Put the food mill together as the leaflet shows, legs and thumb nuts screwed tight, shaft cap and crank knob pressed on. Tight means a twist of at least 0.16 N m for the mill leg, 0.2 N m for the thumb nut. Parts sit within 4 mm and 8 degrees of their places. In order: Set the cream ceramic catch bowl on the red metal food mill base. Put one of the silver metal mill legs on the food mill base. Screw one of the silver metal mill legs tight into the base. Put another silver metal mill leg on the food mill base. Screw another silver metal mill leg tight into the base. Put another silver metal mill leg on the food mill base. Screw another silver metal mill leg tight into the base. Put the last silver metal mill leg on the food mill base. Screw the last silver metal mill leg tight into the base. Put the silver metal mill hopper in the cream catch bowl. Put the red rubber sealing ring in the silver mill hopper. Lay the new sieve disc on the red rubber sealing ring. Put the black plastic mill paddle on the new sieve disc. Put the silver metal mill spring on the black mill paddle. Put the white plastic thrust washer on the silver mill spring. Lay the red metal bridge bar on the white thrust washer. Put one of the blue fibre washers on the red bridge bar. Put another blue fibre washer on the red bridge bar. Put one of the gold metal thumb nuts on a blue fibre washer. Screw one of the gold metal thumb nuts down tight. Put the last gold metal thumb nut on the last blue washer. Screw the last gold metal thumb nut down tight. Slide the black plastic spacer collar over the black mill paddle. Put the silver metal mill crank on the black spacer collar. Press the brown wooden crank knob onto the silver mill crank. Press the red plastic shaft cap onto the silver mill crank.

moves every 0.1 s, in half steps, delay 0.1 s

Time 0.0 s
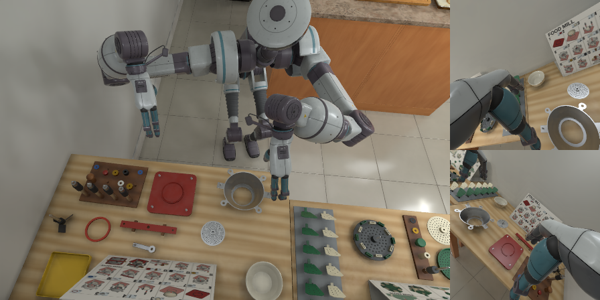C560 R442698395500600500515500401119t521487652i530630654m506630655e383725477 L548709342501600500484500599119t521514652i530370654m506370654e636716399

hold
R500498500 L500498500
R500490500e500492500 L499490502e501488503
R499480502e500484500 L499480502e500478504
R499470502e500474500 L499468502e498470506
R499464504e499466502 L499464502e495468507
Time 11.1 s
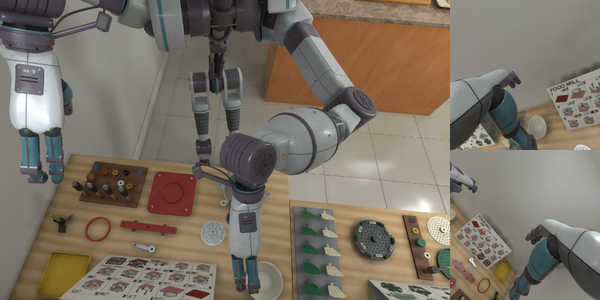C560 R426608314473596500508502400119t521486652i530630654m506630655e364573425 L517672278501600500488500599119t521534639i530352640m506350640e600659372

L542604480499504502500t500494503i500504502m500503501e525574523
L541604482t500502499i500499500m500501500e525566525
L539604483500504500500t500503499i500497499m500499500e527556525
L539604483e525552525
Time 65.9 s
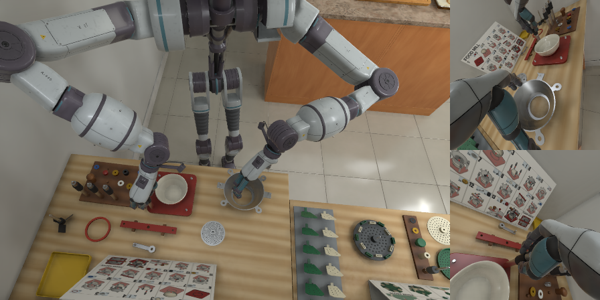C560 R433746335485598509451501413016t522539652i533576654m508575653e374614378 L538748355512599495576494565119t522528643i530356644m506356646e653688428

Rt503525492
Rt503526491i498487496m500490496
R499500497500504500500
R500500496500508500500
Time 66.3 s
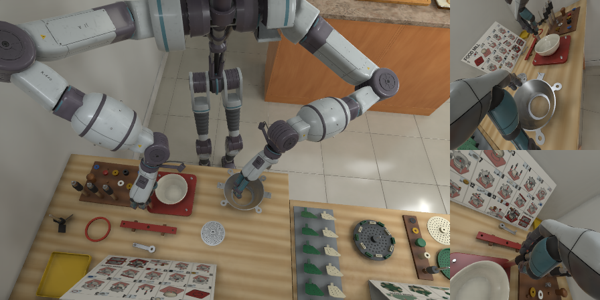C560 R433746335485598509451500413015t522539653i534576654m509575653e374614378 L538748355512599495576494565119t522528643i530356644m506356646e653688428

R500500496500516500500
R500500496500526500500
R499500497500538500500
R500500496500548500500
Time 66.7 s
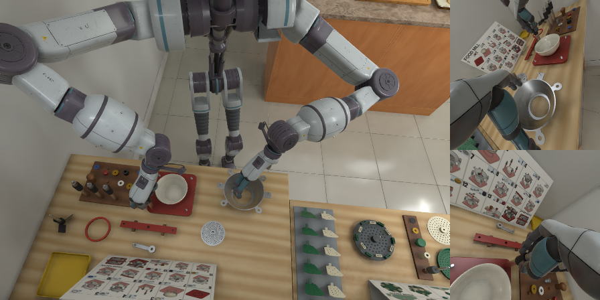C560 R433746335487599511440501420015t521539653i534575654m509575653e377615375 L538748355512599495576494565119t522528643i530356644m506356646e653688428

R498500495502554501500
R498500495501556503500
R497500497501556503500
R497500497501556503500
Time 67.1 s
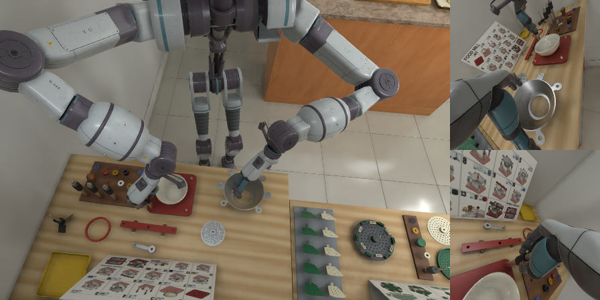C560 R433746334491599515416501446015t520539653i534575654m509575653e382618371 L538748355512599495576494565119t522528643i530356644m506356646e653688428

R497500497502556501500
R499500497502556501500
R499500497501558503500t506527491e509520488
R499500497501558503500
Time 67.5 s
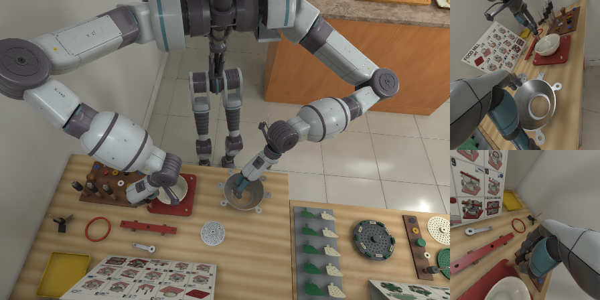C560 R433746334498598517402501481015t520539653i534575654m509575653e384621368 L538748355512599495576494565119t522528643i530356644m506356646e653688428

R498500499502556501500
R498500499502556501500
R498500499502546501500
hold
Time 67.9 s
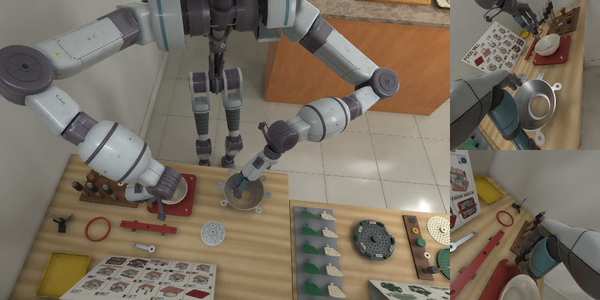C560 R433746334504598517402501519015t521539653i534575654m509575653e384624367 L538748355512599495576494565119t522528643i530356644m506356646e653688428

R501500498500508500500
Rt505523492i498489496m499491496
Rt506526490i498487495m499489495
Rt504520494i498490497m500492497
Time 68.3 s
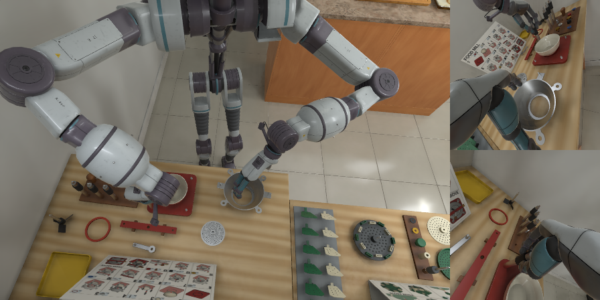C560 R433746334505598517403501526015t520540653i534575654m508575653e384624367 L538748355512599495576494565119t522528643i530356644m506356646e653688428

R500500500500502500500t501507498i499497499m500497499
R500500500500496500500t500499500i499500500m501500500
R501502498500456500500i500501500m500501500e499492502
R503502499501408498500t500499500
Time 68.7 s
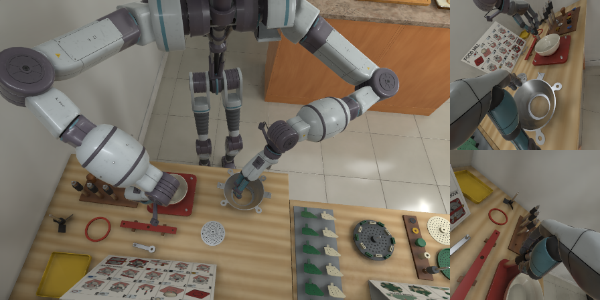C560 R433746334504598517403500523018t520538653i534576654m509576654e384623367 L538748355512599495576494565119t522528643i530356644m506356646e653688428

R504500500499380497500i500501500m500501500
R503498503498374499500t500498500i500503500m500503500
R502498505496374499500t500498500m500503499
R502500507497380497500t501500500i500498500m500501500
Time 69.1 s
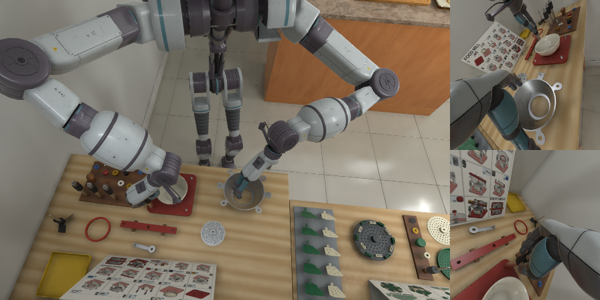C560 R433746334490598516416501446022t521536653i534578654m509579654e381617372 L538748355512599495576494565119t522528643i530356644m506356646e653688428

R500500506497420497500i500496500m500501501
R499500504499464497500i500495500m500502501
R501500498498490499500t501506499i500498499m500499499
Rt501516496i499494498m500493498
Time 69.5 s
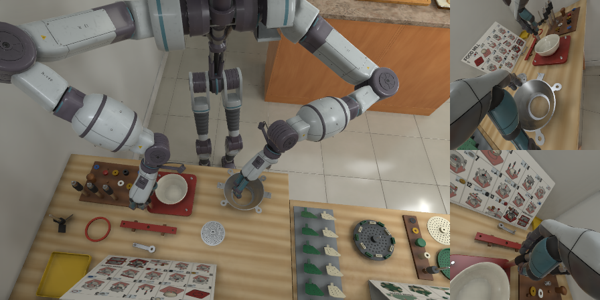C560 R433746335485598509450501413022t521535653i534576655m509581655e374615378 L538748355512599495576494565119t522528643i530356644m506356646e653688428

Rt501518495m500492497
Rt502514496m500496498
Rt503516496i499494498m500496499
R499500497501504498500t503519494i498491497m499494498
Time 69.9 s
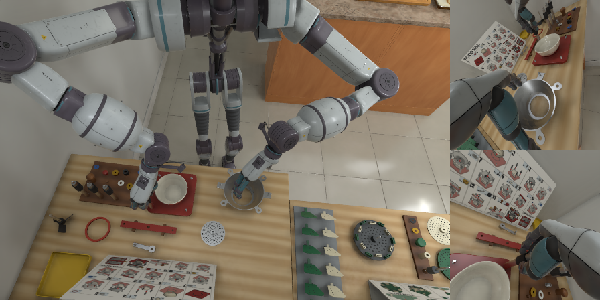C560 R433746335485598509451500413017t521539653i534575654m509577653e374615378 L538748355512599495576494565119t522528643i530356644m506356646e653688428

R499500497500508500500t503522492i498490496m499493497
R498500499500516500500t504525491i498489496m499492496
R497500497500526500500t504526491i498488496
R497498497502536501500m500492497
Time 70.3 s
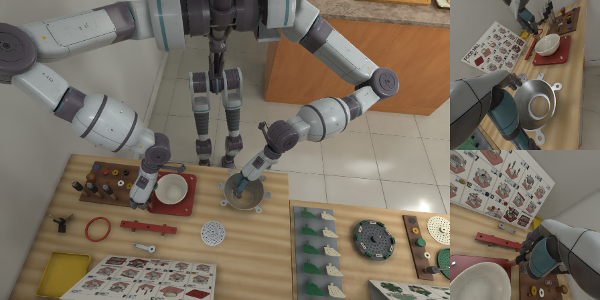C560 R434746335486599510445500417015t521540652i534575654m508576652e375615376 L538748355512599495576494565119t522528643i530356644m506356646e653688428

R497498497501546503500
R497500497501554503500
R497500497501558503500
R497500497502556501500
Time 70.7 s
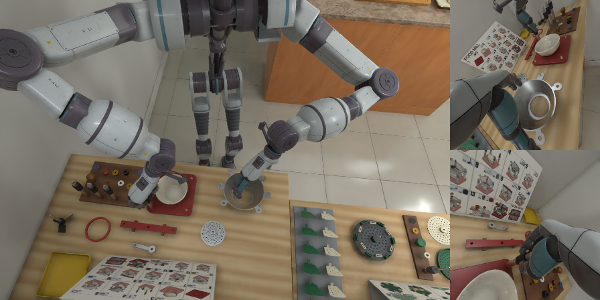C560 R433746335490599514421501438015t521540652i534575654m508576653e380617372 L538748355512599495576494565119t522528643i530356644m506356646e653688428

R495500496502556501500e515518484
R495500496501556503500
R497500497501556503500
R496500499501556503500
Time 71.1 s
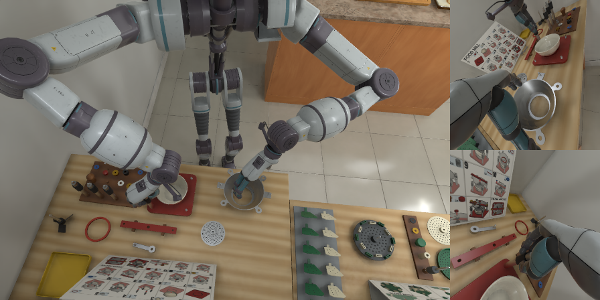C560 R433746334496599517404500472015t521540652i534575654m508576653e384621369 L538748355512599495576494565119t522528643i530356644m506356646e653688428

R496498499502556501500
R496498499502556501500
R498500499502556501500e497520497
R498498499502546501500
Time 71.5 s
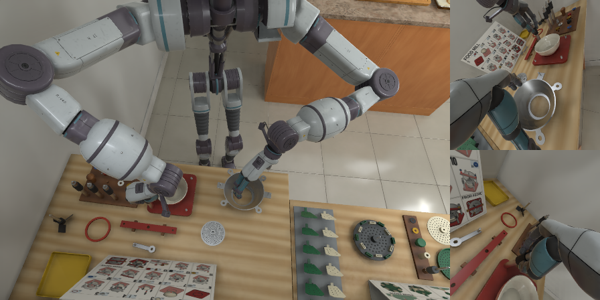C560 R433746334502598517400501510015t520540652i534575654m508576653e384623367 L538748355512599495576494565119t522528643i530356644m506356646e653688428

hold
R500498500500508500500
hold
Rt505522492i498489496
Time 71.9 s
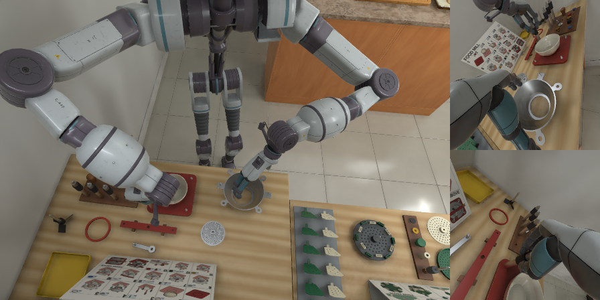C560 R433746334505598517403500526015t520540652i534575654m508576653e384625367 L538748355512599495576494565119t522528643i530356644m506356646e653688428

Rt504516495i498491497m500495498
hold
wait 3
R498498499500502500500t502508498i499495499m500497499
R500498500500496500500t500501500i500499500m500499500
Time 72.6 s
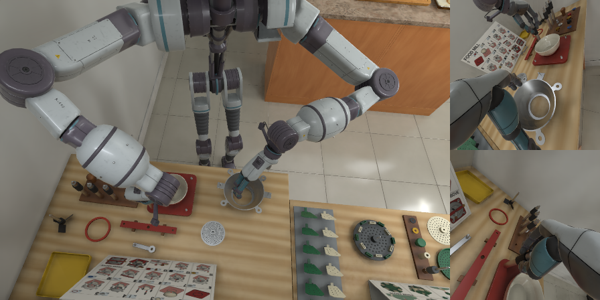C560 R433746334505598517403500526016t521540653i533576654m508576653e384625367 L538748355512599495576494565119t522528643i530356644m506356646e653688428

R500498500500456500500t500499500i500501500m500501500
R502500501501408498500
R504498501499380497500t500500499i500501500m500501500e484470519
R503498503498374499500i500502500m500501500
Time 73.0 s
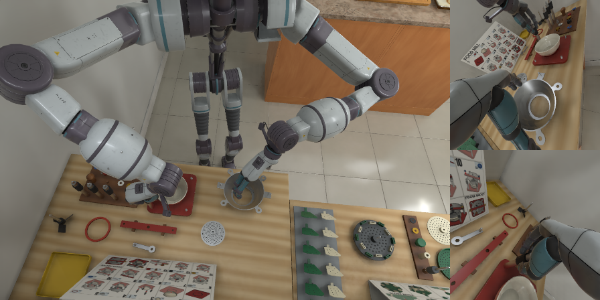C560 R433746334496598518403501475020t521537653i534577654m508578653e383620369 L538748355512599496576494565119t522528643i530356644m506356646e653688428

R500500504496374499500t500499500i500502500m500502500
R500500506497380497500t500499501i500499500m501502501
R500500506499420497500i500501500
R500500504499462497500t501510498i499495499m500496499
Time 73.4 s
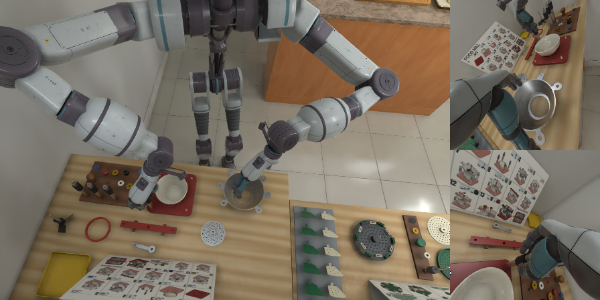C560 R433746335485598510447501415023t521535653i534578654m509580654e374615377 L538748355512599495576494565119t522528643i530356644m506356646e653688428

Rt502522493i499490497m499489496
Rt503529490i498486496m499486495
Ri498486495m500490496
R499498497
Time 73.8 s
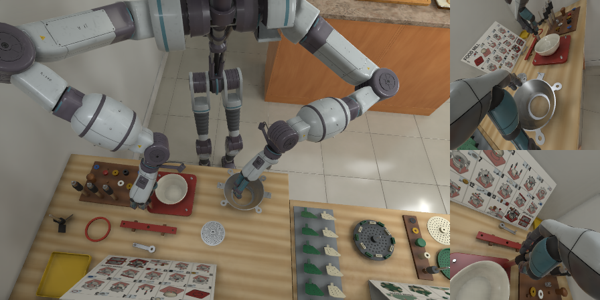C560 R433746335485598509451501413015t521539652i533576654m509575653e373616378 L538748355512599495576494565119t522528643i530356644m506356646e653688428

hold
R499498497500502500500
R501500496500508500500
R501500496500516500500
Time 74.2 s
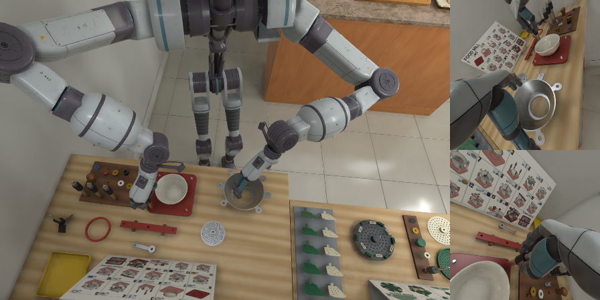C560 R433746335486599509449501414015t521539653i534576654m509575653e373616378 L538748355512599495576494565119t522528643i530356644m506356646e653688428

R500498496500526500500
R500498496499536502500
R500500496499546502500
R500500496501554503500
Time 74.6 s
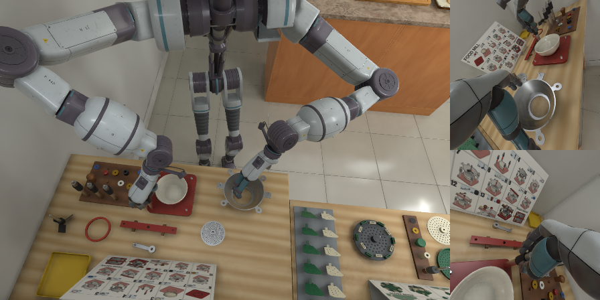C560 R433746335488599512431500428015t520539653i534575654m509575653e377617374 L538748355512599495576494565119t522528643i530356644m506356646e653688428

R498498495502556501500
R498498495502556501500
R498498495499556502500
R498498495501556503500
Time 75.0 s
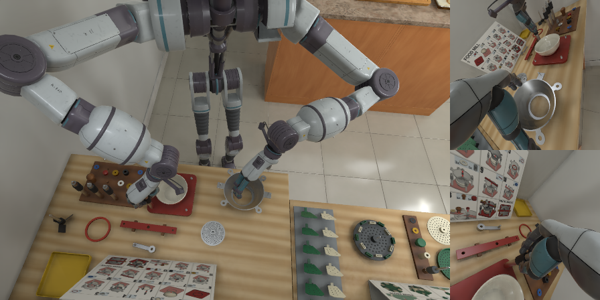C560 R433746334494599516409501459015t520539653i533575654m509575653e382619370 L538748355512599495576494565119t522528643i530356644m506356646e653688428

R500498496501556503500
R499498497502556501500t506527491m499490496e508520490
R497498497502556501500
R497498497502556501500
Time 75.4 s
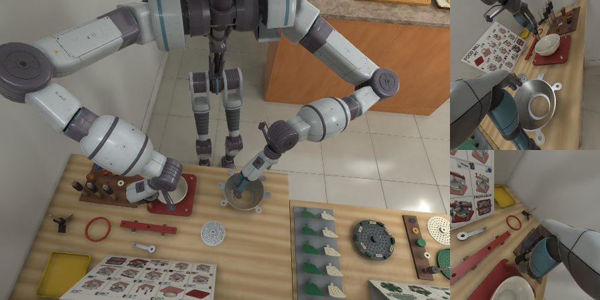C560 R433746334500598517400501496015t521540653i534576654m509575653e383623368 L538748355512599495576494565119t522528643i530356644m506356646e653688428

R499498497501556503500
R499498497501546503500
hold
R499498497500508500500
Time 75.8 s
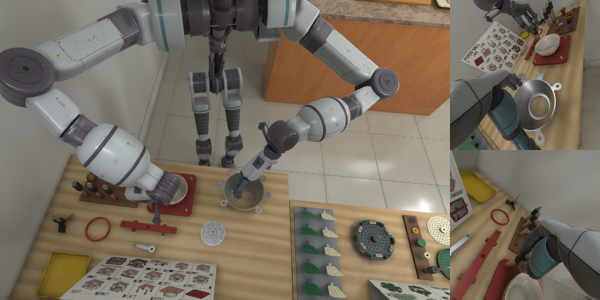C560 R433746334505598517403500525015t521540653i534576654m509575653e384624367 L538748355512599495576494565119t522528643i530356644m506356646e653688428

hold
hold
R499498497500502500500t505520494i498490497m500492497
R499498497500496500500t501507498i499496499m500497499
R501500498500456500500t500499500i500501500m500501500e497492503
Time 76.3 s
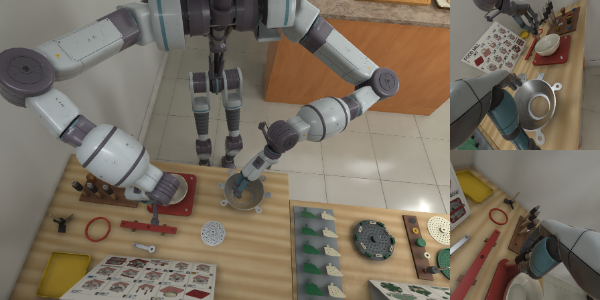C560 R433746334505598517403501526015t521540653i533576654m509575653e384624367 L538748355512599495576494565119t522528643i530356644m506356646e653688428

R501500498500408500500
R503500499498380499500i500501500m500501500
R504498501499374497500t500501500i500501500m500501500
R502500505499374497500t500499500i500503500m500502500
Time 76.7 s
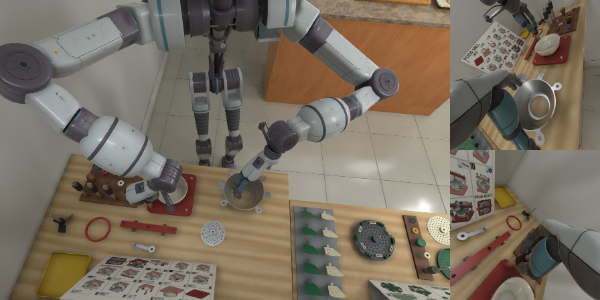C560 R433746334494598517406501465020t521537653i533577654m509577654e382619370 L538748355512599495576494565119t522528643i530356644m506356646e653688428

R502500507497380497500t500501500i500500501m500502501
R502500507497420497500i500497501
R499500504496464499500
R500500500498492499500t500506499i500498499m500498499
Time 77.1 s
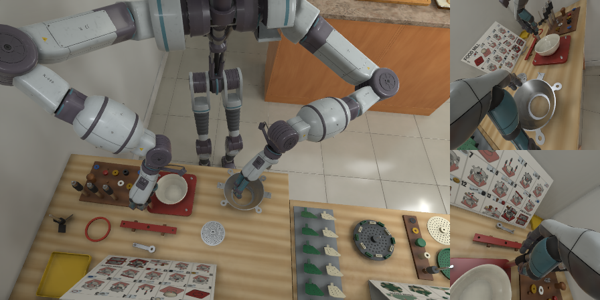C560 R433746335485598509449501414021t521536653i534577655m509579655e374616378 L538748355512599495576494565119t522528643i530356644m506356646e653688428

Rt501516496i499494497m500493497
Rt502525492i498490496m500489496
Rt504526491i498489496m500490496
Rt504527490i498488496m499490496
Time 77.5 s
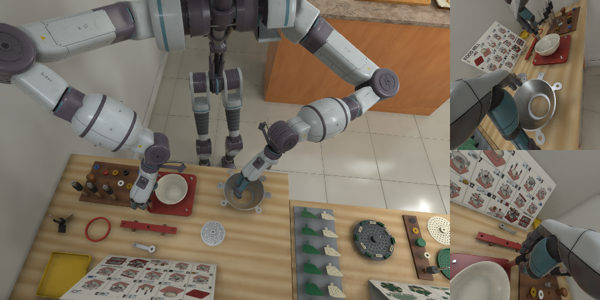C560 R434746335485598509451500413016t520539653i533575654m509576653e373616378 L538748355512599495576494565119t522528643i530356644m506356646e653688428

R499500497500502500500t504528490i498487496m499489495
R499500497500506500500
R497498497500516500500
R497500497500526500500
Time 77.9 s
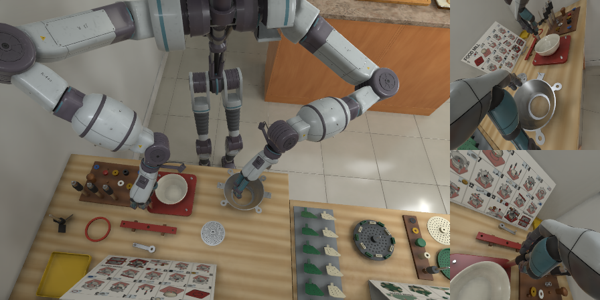C560 R433746335486599509449500414015t521540653i533575654m509576653e374616378 L538748355512599495576494565119t522528643i530356644m506356646e653688428

R497500497500536500500
R497500497502546501500
R497500497502554501500
R497500497501558503500
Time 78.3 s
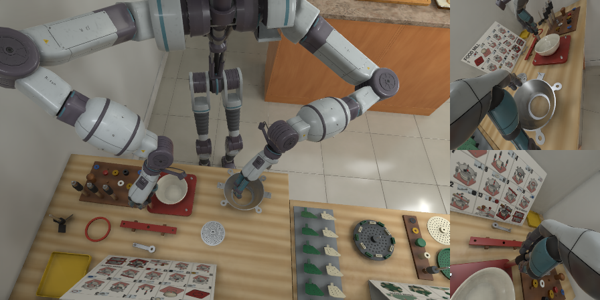C560 R433746335489599512428501430015t521540653i533575654m509576653e378618373 L538748355512599495576494565119t522528643i530356644m506356646e653688428

R497500497501558503500
R497500497501556503500e518518481
R496500499502556501500
R496500499502556501500
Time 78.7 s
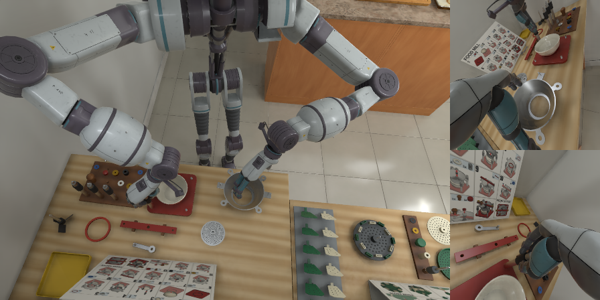C560 R433746334494599516407501463015t521540653i533575654m509576653e382621370 L538748355512599495576494565119t522528643i530356644m506356646e653688428

R496500499502556501500
R496500499501556503500
R498500499501556503500
R498500499502558501500
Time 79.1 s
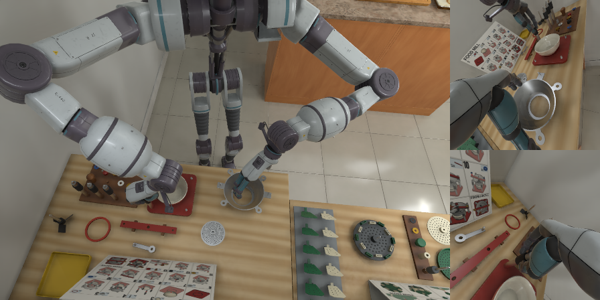C560 R433746334501599517400501500015t521540653i533575654m509576653e384623368 L538748355512599495576494565119t522528643i530356644m506356646e653688428

R498498499502546501500e507504494
R498498499502524501500
hold
hold
